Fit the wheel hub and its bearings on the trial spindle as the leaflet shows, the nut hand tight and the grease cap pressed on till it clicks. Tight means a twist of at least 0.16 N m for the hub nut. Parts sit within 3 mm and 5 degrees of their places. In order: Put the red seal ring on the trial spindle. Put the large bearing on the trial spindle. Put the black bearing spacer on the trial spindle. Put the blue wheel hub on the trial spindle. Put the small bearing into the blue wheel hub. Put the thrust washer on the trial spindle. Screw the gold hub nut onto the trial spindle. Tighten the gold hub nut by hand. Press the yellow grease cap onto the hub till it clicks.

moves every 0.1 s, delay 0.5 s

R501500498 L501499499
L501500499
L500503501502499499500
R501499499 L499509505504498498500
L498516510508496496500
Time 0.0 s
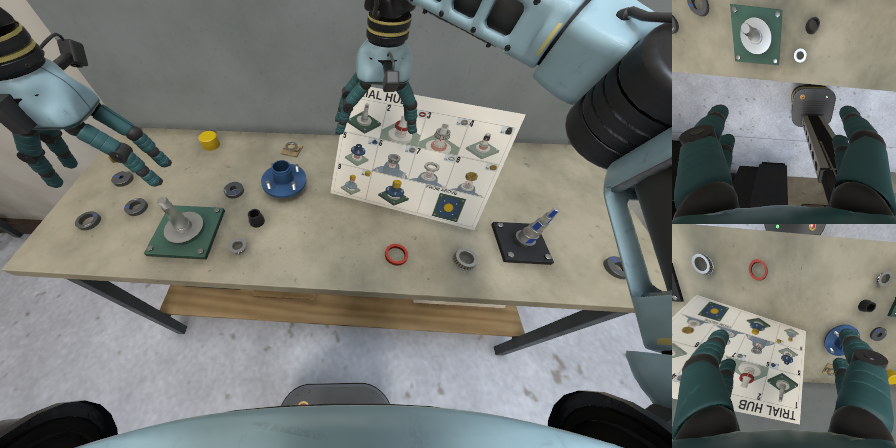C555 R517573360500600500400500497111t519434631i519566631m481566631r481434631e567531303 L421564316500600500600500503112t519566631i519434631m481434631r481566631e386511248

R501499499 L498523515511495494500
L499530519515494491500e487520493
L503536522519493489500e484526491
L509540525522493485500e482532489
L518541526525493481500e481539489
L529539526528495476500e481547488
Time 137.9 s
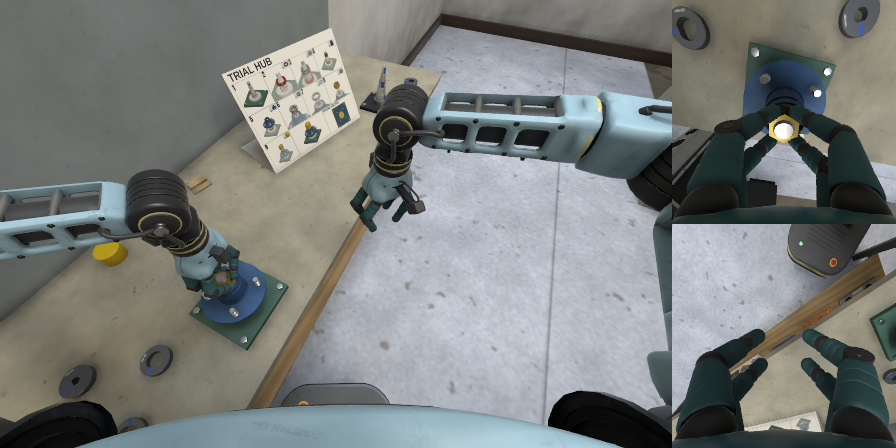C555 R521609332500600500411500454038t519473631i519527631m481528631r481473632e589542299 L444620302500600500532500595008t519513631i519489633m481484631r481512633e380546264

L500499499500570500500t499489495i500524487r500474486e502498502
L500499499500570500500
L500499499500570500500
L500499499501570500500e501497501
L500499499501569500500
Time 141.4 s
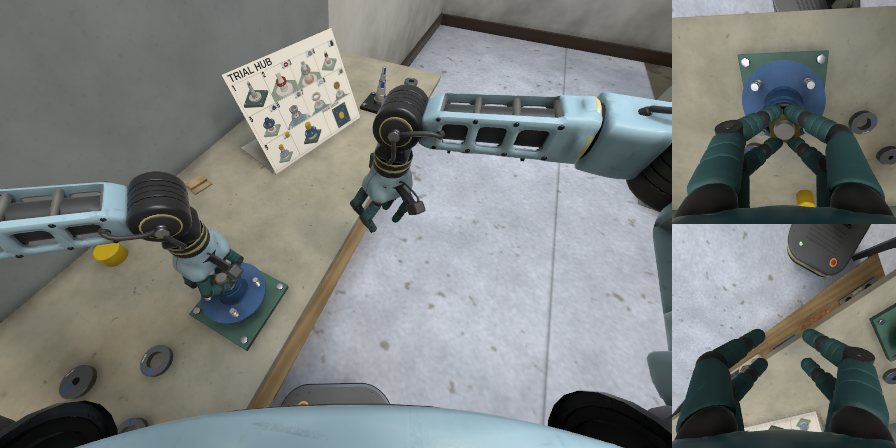C555 R521609332500600500411500454038t519473631i519527631m481528631r481473632e589542299 L444621302501600500450501413001t520508629i519490632m481492629r481510632e380544264

hold
Lt499494497i500520489m500513494r500479489
Lt499511502i500500498m500494501r500500498
Lt499526503i500475500m500472503r500525500
Lt499531503i500466500m500464502r500533500
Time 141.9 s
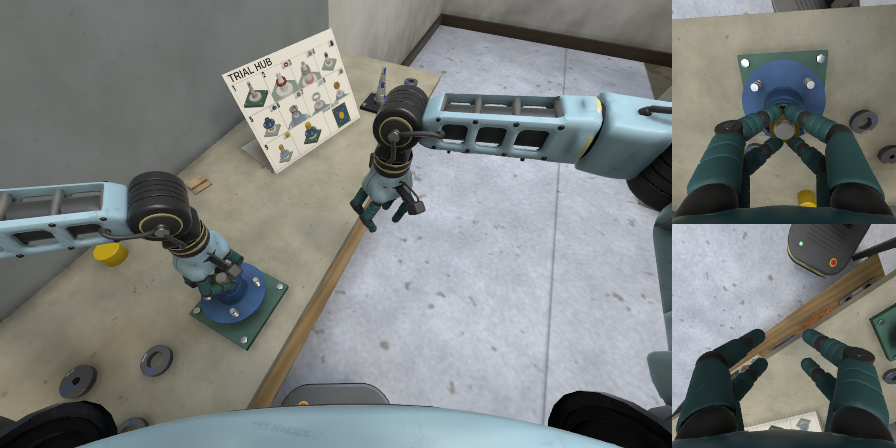C555 R521609332500600500411500454038t519473631i519527631m481528631r481473632e589542299 L444621302501600500450500413001t520507629i519490632m481492629r481510632e380544265

Lt499531500i500464499m500465500r500535499
Lt499516499i500480499m500481499r500519499
L501500499i500493499m500493499r500507499
hold
L501497498m500501500
L501492498
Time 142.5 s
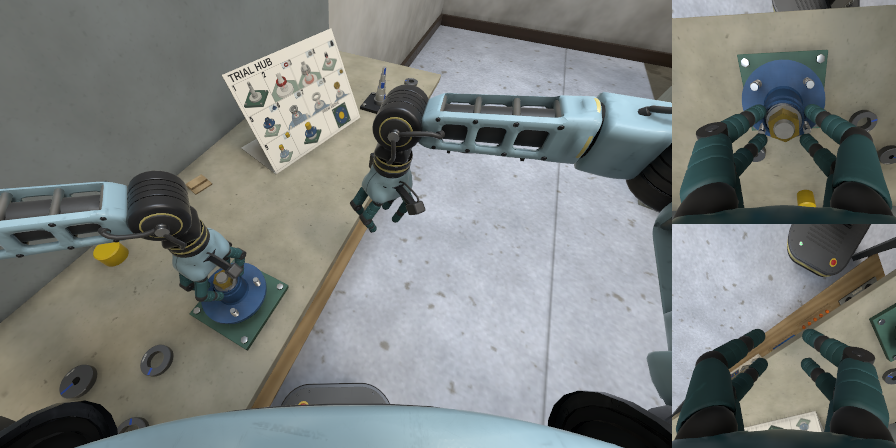C555 R521609332500600500411500454038t519473631i519527631m481528631r481473632e589542299 L444621302501600500450500413050t520534632i519467632m481467632r481533632e380544265

L497486500500498500500
L491481502500495500500
L480481506500489500500
L467486510500482500500
L454494515500475501500
L443503518500469501500
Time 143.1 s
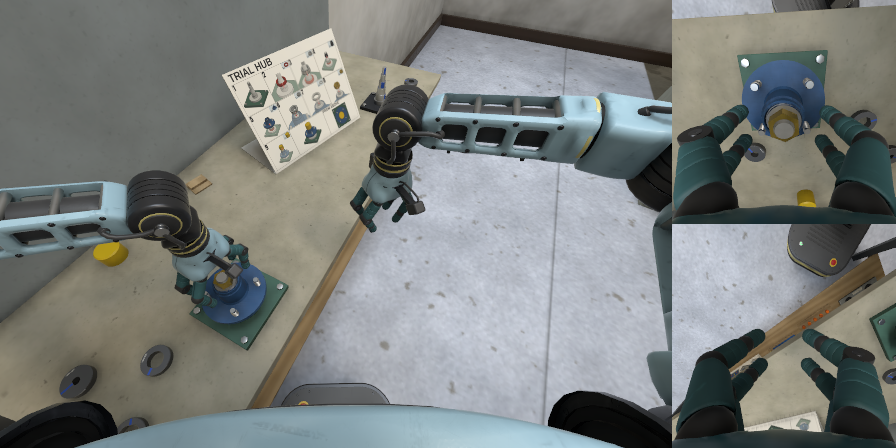C555 R521609332500600500411500454038t519473631i519527631m481528631r481473632e589542299 L444620302501600500450500413074t519545631i519455631m481455631r481545631e380544264

L436510521500465501500
L432514522500463501500
L431515522500462501500
L430515522500462501500
L430516522500462501500
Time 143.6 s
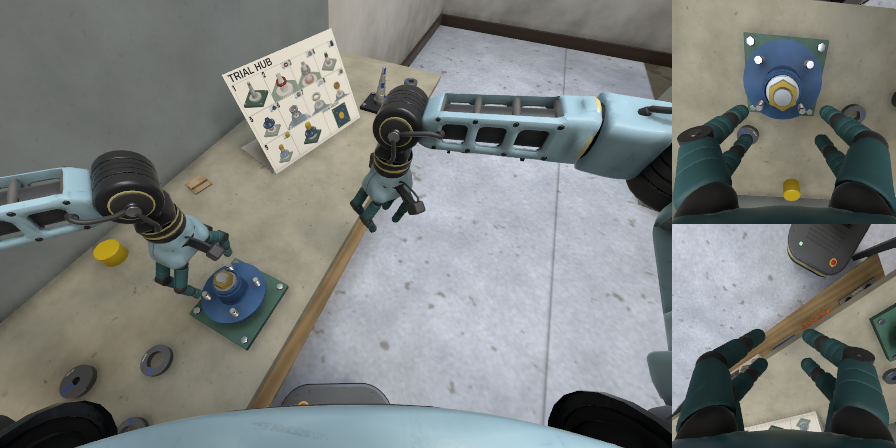C555 R521609332500600500411500454038t519473631i519527631m481528631r481473632e589542299 L435614305501600500465501406074t519545631i519455631m481455631r481545631e377545257

L430515522501462501500
L431515522501462501500
L431515523501461502500e502498512
L431515523500461502500e504497519
Re499499500 L431515523500462502500e507496526
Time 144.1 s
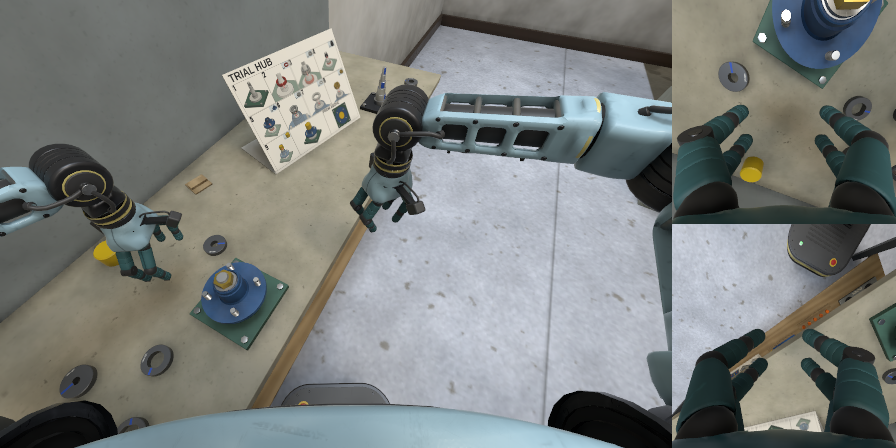C555 R521609332500600500411500454038t519473631i519527631m481528631r481473632e589542299 L409619313501600500513500401074t519545631i519455631m481455631r481545631e374549247

L434515522501464502500
L440514520501467502500
L452513516501473502500
L466513511501481502500
L479511507501488502500
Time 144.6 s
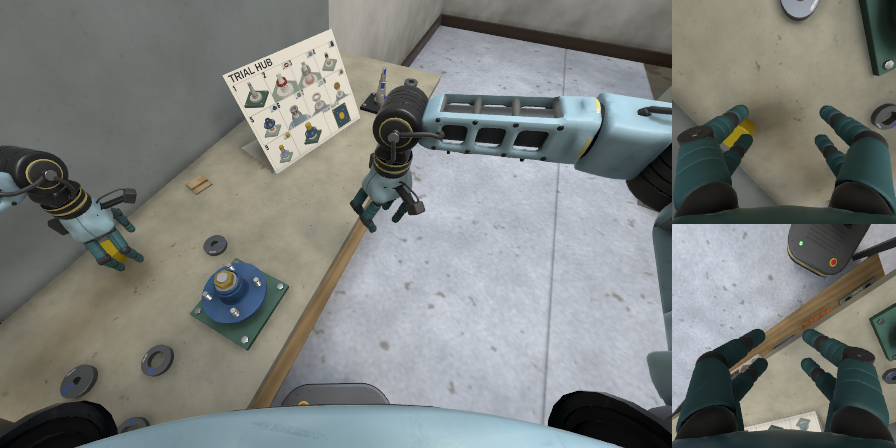C555 R521609332500600500411500454038t519473631i519527631m481528631r481473632e590542299 L382626322501600500561499421074t519545631i519455631m481455631r481545631e375549249

L490508504
hold
L500502500
hold
hold
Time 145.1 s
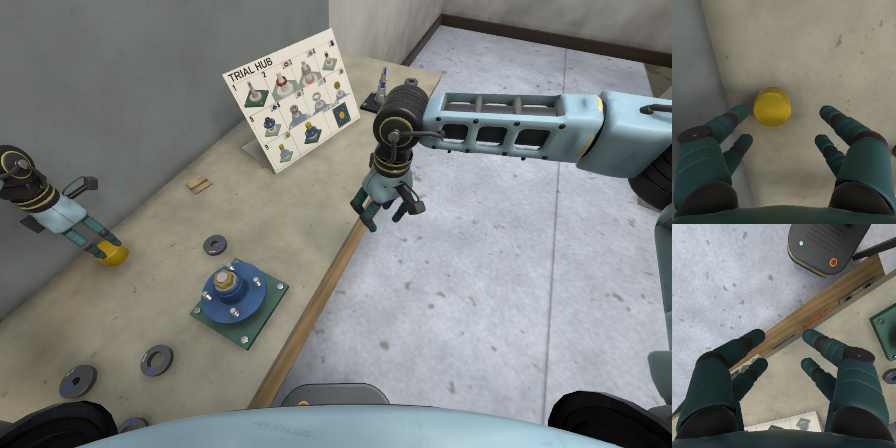C555 R521609332500600500411500454038t519473631i519527631m481528631r481473632e590542299 L359632329501600499588499453074t519545631i519455631m481455631r481545631e378550259

hold
hold
hold
hold
L502498499
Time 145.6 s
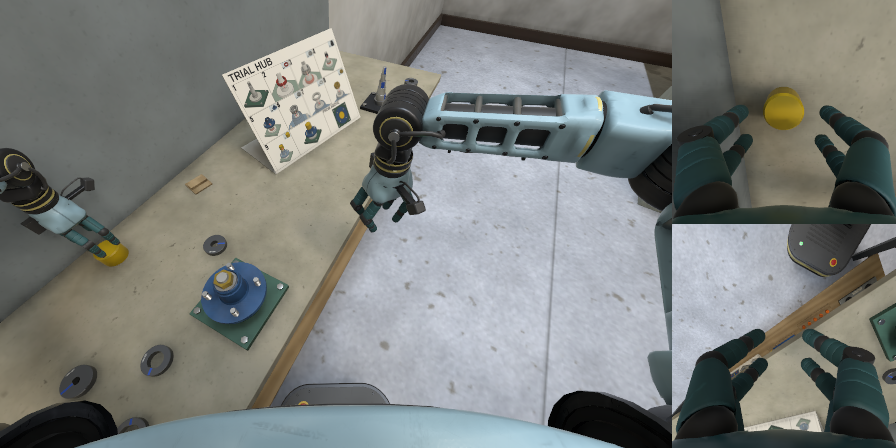C555 R521609332500600500411500454038t519473631i519527631m481528631r481473632e590542299 L356634330500600500591500458074t519545631i519455631m481455631r481545631e379551262

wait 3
L501504498t500495500i500505500m500505500r500496500
L500511498
L500519498t500495500i500505500m500505500r500496500
L500523498t500495500i500505500m500505500r500496500
L500523499t500495500i500505500m500505500r500495500
L501521499t500495500i500505500m500505500
L501515499t500495500i500505500m500505500r500495500
L501510498t500495500i500505500m500505500r500495500
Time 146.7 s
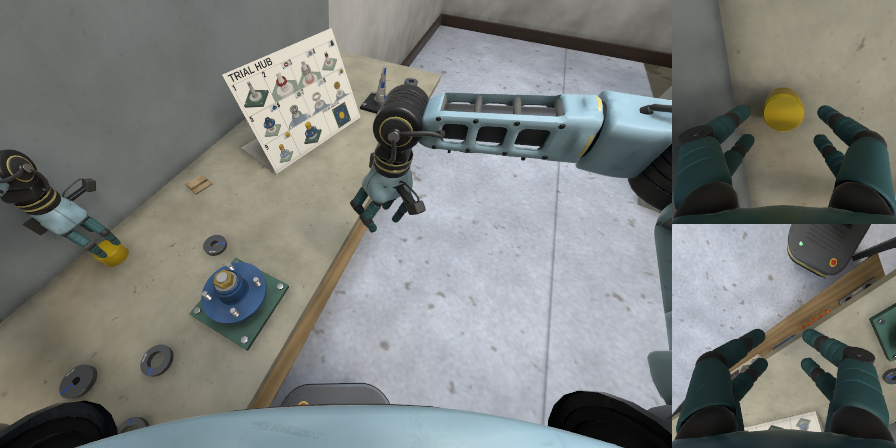C555 R521609332500600500411500454038t519473631i519527631m481528631r481473632e589542299 L357635330500600500591500458067t519542631i519458631m481458631r481542631e379551262

L501505498501500500500t500495500i500505500m500505500r500495500
L501501499t500495500i500505500m500505500r500495500
Lt500495500i500505500m500505500r500495500
Lt500501500i500501500m500499500r500495500
Lt500499500i500502500m500502500r500498500
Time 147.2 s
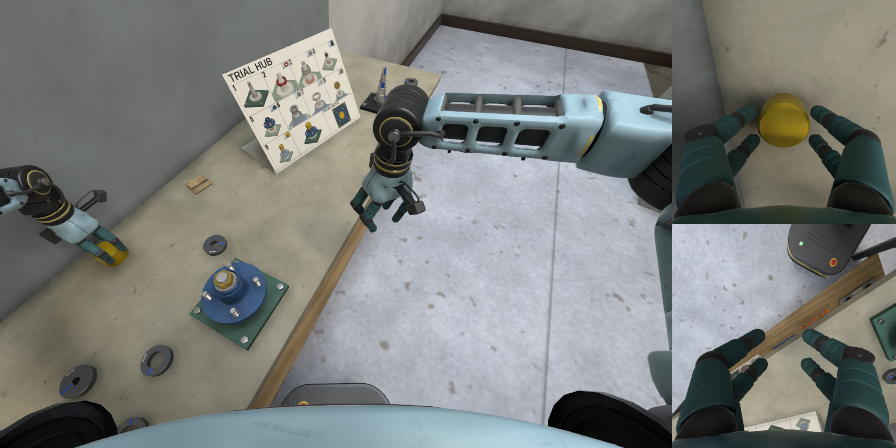C555 R521609332500600500411500454038t519473631i519527631m481528631r481473632e590542299 L356644330500600500591500458054t519535631i519464631m481465631r481537631e381555265

Lt500490498i500516497m500516497r500485497
Lt500480494i500529491m500530491r500473491
Lt500475491i500537485m500537485r500464485
L502498499
L502494498
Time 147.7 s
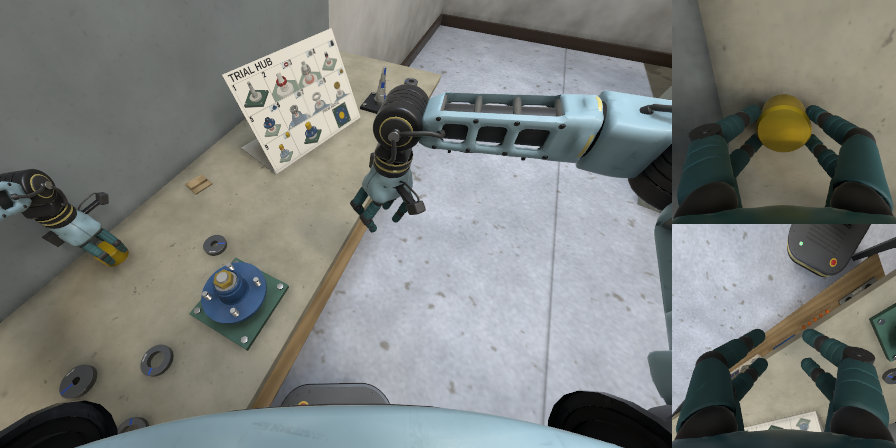C555 R521609332500600500411500454038t519473631i519527631m481528631r481473632e589542299 L356645330500600500591500458046t519530631i519468631m481468631r481531632e381555266

L503489498t499478493r500466486
L508481496
L516474493
L529470489
L541468485
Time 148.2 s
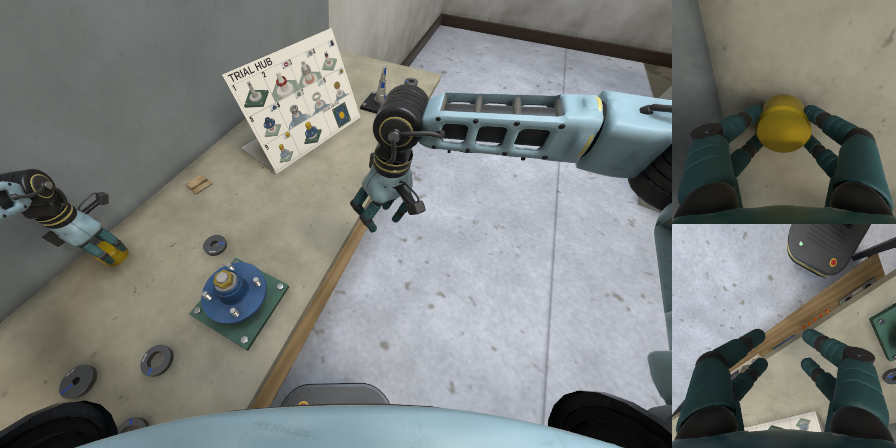C555 R521609332500600500411500454038t519473631i519527631m481528631r481473632e590542299 L356645330500600500591500458041t519527630i519471631m481470631r481529631e381555266

L552470481
L558472479
L562473477
L563474477
L564474477
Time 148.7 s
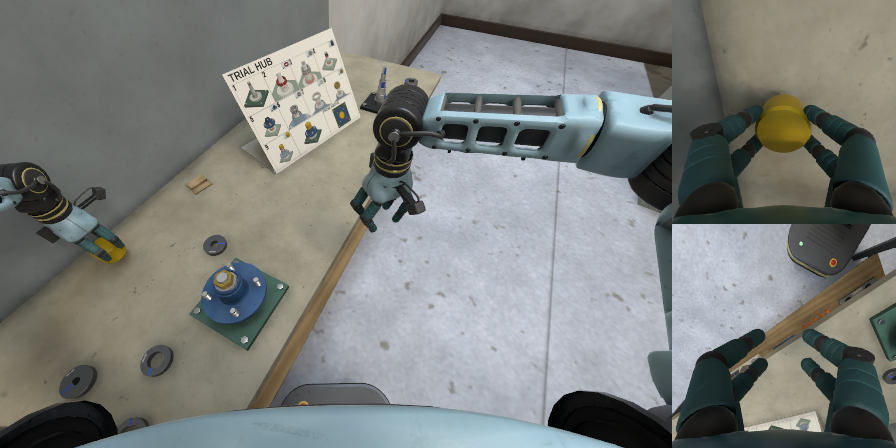C555 R521609332500600500411500454038t519473631i519527631m481528631r481473632e590542299 L360639329500600501591501458041t519527630i519471631m481470631r481529631e378552260

L564474477
L564475476
L564475476e500495502
Re499498500 L564475477e502492507
Re500501500 L565474477
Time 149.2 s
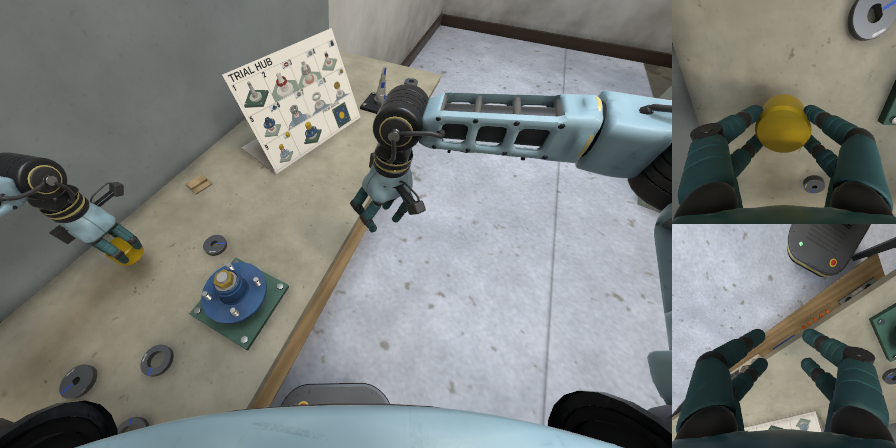C555 R521609332500600500411500454038t519473631i519527631m481528631r481473632e589542299 L382628322499600501591501458041t519527630i519471631m481470631r481529631e374549248

L565475476
L564475476
L563475476e509485528
L561477477e512480532
L554481479e513482532
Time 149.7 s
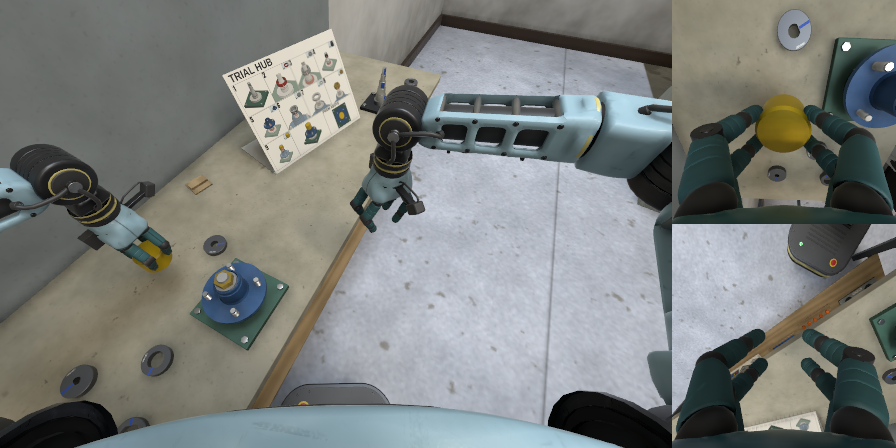C555 R521609332500600500411500454038t519473631i519527631m481528631r481473632e589542299 L406619314499600501591501458041t519527630i519471631m481470631r481529631e374549245

L545487482e514485529
L532496487
L521503492
L511508495
L505510497
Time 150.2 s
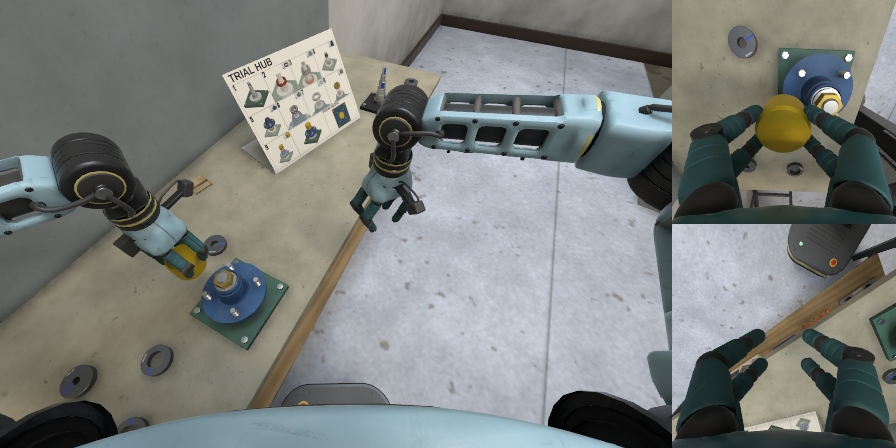C555 R521609332500600500411500454038t519473631i519527631m481528631r481473632e589542299 L431609306499600501591501458041t519527630i519471631m481470631r481529631e376544253

L502509498
L501506499
L501503499
L501501499
hold
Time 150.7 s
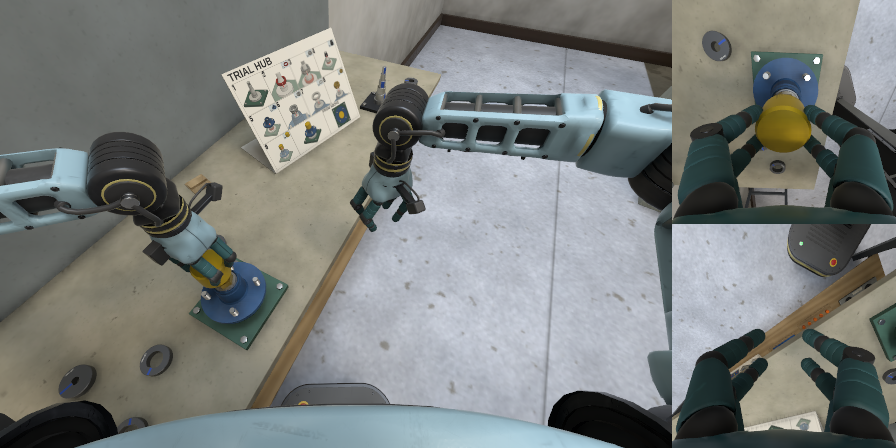C555 R521609332500600500411500454038t519473631i519527631m481528631r481473632e589541299 L444606301500600501591501458041t519527630i519471631m481470631r481529631e379540262

hold
hold
Li501536485m501536485r501466487
L500500499
hold
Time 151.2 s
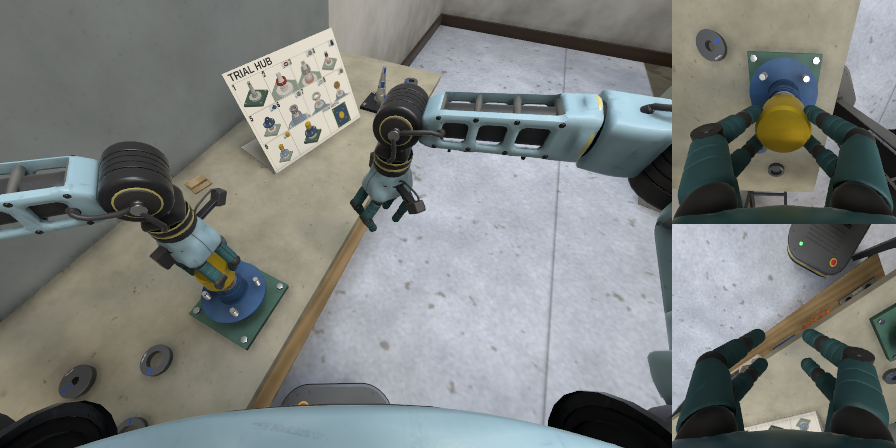C555 R521609332500600500411500454038t519473631i519527631m481528631r481473632e589541299 L444609301500600501591500458041t519527630i519471631m481470631r481529631e379540262

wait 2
Li501536485m501536485r501466487
L501501500i501536485m501536485r501466487
L501503501t499479494i501536485m501536485r501466487
L502504502i501536485m501536485r501466487
L501505501i501536485m501536485r501466487
L501506500i501536484m501536484r501466486
L501506499i501536484m501536484r501466486
L501507499i501536485m501536485r501466487
L501506499t499478493i501535485m501535485r501466486
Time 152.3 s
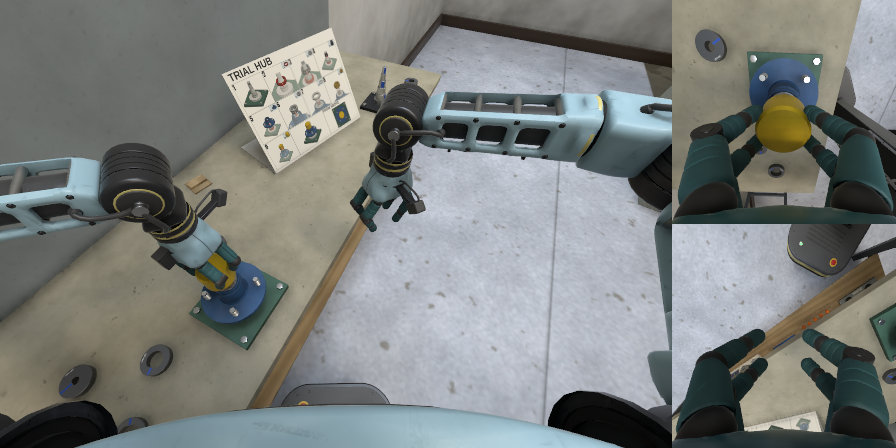C555 R521609332500600500411500454038t519473631i519527631m481528631r481473632e589542299 L444610302500600501591500458041t519528630i519471631m481470631r481529631e380541262

L501506499i501535485m501535485r501466486
L500506499i501535485m501535485r501466486
L500507499i501535485m501535485r501466486
L500507499i501535485m501535485r502466486
L501506499i502535485m502535485r502466486
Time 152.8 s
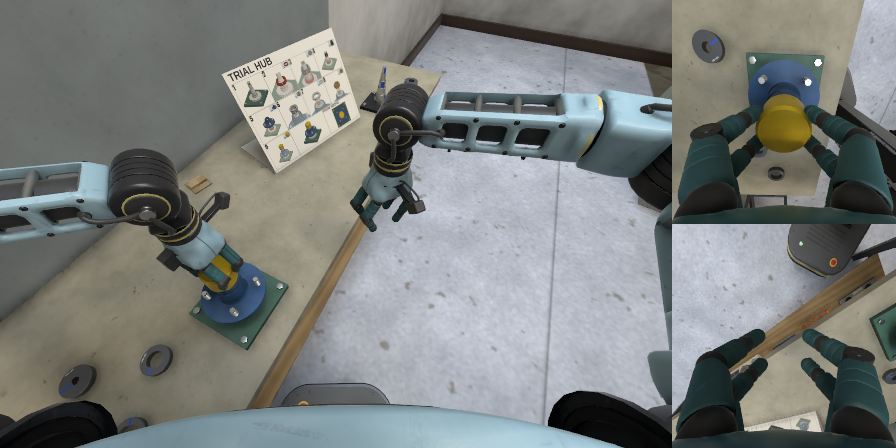C555 R521609332500600500411500454038t519473631i519527631m481528631r481473632e589541299 L444612302500600500591500458041t519528630i519471631m481471631r481529631e380541263

L501506499i502535485m502535485r502466486
L501506499i502535485m502535485r502466486
L500506499i502535485m502535485r502466486
L500506499i502535485m502535485r502466486
L500506499i502535485m502535485r502466487
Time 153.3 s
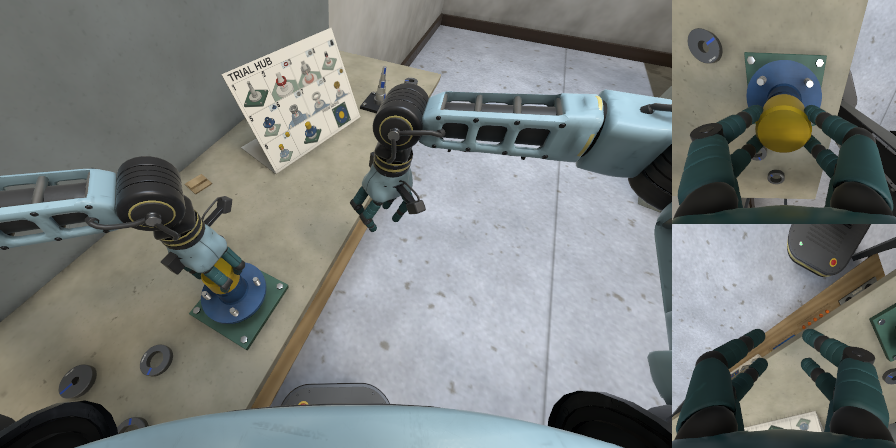C555 R521609332500600500411500454038t519473631i519527631m481528631r481473632e589542299 L444615302500600500591500458041t519528630i519471631m481471631r481529631e380542264

L501507499i502535485m502536485r502466487
L501507499i502535485m502536485r502466487
L501506499i502535485m502535485r502466486
L500507499i502535485m502536485r502466487
L500507499i502535485m502536485r502466487
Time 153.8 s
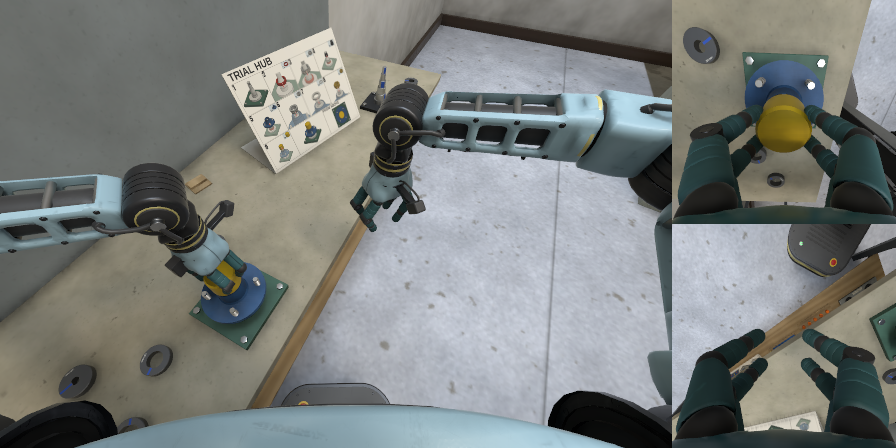C555 R521609332500600500411500454038t519473631i519527631m481528631r481473632e589542299 L444618302500600501591500458041t519528630i519471631m481471631r481529631e380543265

Li502535485m502535485r502466487
Li500535486m500535486r500465486
hold
hold
L500505499
